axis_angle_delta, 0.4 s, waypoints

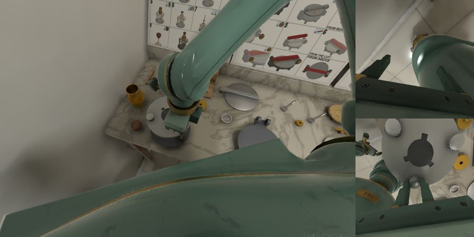R 283 -71 968, 0 -1 -100, 79 -61 0, 24. L 118 235 468, 0 0 -100, 0 -100 0, 110. Base. Head -15 64. Camera 127 -16 1351, 42 -11 -90, -26 -97 0

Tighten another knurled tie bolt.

right position: 0.0 0.0 0.0; rotation: 0.08 0.30 -0.95 0.2; gripper: 3.9
base: 0.0 0.0 0.0
head: 0.0 -0.1
